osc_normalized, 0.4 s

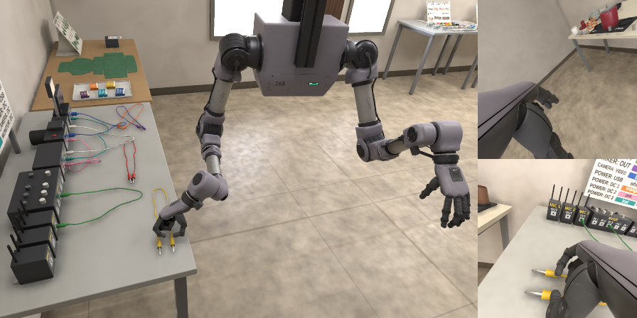R 352 -458 28, 36 -8 -93, -14 -99 4, 12, tips 16 27 108, 23 65 110, 5 43 74, -11 40 66, -27 38 60. L 522 321 262, 0 0 -100, -100 0 0, 96, tips 15 12 123, 26 -106 124, 5 -106 125, -16 -106 122, -40 -102 103. Base. Camera 1132 -391 897, -81 15 -57, 14 99 6

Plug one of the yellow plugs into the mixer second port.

[-0.001, 0.000, -0.024, 0.000, 0.000, 0.000, 0.74, 0.000, 0.000, 0.000, 0.000, 0.000, 0.000, 0.000, 0.000, 0.000, 0.000, 0.000, 0.000, 0.000, 0.000, 0.000, 0.000, 0.000, 0.000, 0.000, 0.000, 0.000, -1.00, 0.000, 0.000, 0.000, 0.000, 0.000, 0.000, 0.000, 0.000, 0.000, 0.000, 0.000, 0.000, 0.000, 0.000, 0.000, 0.000, 0.000, 0.000]
